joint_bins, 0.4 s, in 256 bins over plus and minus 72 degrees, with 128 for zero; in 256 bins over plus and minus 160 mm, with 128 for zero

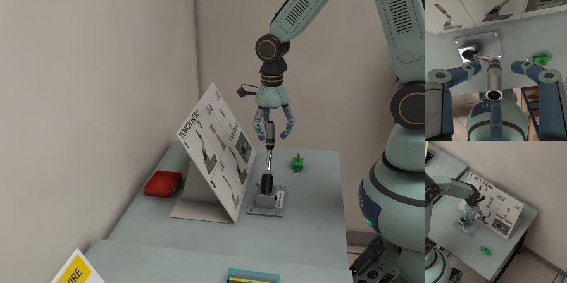R joints 27 7 129 6 37 111, 305 -162 195, 0 0 -100, -80 -61 0, 54, tips 0 -35 146, 30 17 147, -30 18 147. Torso joints 280. Base. Camera 466 945 722, 1 -90 -44, -100 1 -4

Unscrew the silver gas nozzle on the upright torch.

127 128 128 128 128 129 79 128 133 128 123 126 127 132 126 127 128 128 128 128
